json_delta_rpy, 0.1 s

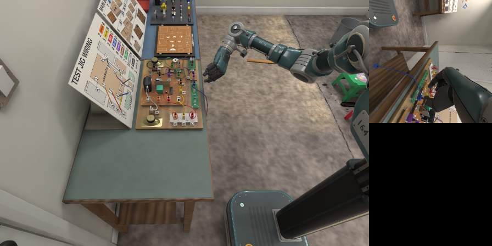R 361 -511 860, 74 5 -68, -7 100 0, 12, tips 15 28 124, 15 65 125, 6 44 74, -10 40 66, -21 39 60. Base. Camera 484 217 1550, -3 -57 -82, -100 2 1

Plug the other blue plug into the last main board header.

{"arm": {"position": {"x": -2.7, "y": 0.5, "z": -0.2}, "rotation": {"roll": 0.1, "pitch": 0.0, "yaw": 0.3}}}
